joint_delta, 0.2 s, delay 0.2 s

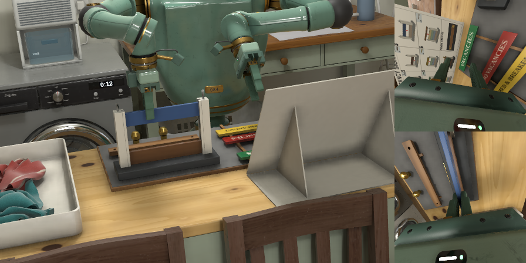R joints 100 23 -90 54 -125 113 -106, 626 -211 1024, 0 0 -100, 99 17 0, 7. L joints 93 24 -92 115 83 -119 50, 526 78 1022, 68 12 -72, -71 -12 -69, 46. Torso joints 327. Camera 2184 -195 1550, -93 6 -35, 9 99 -7

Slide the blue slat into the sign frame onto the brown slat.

R480500502501499479511493 L483553557425601586333500
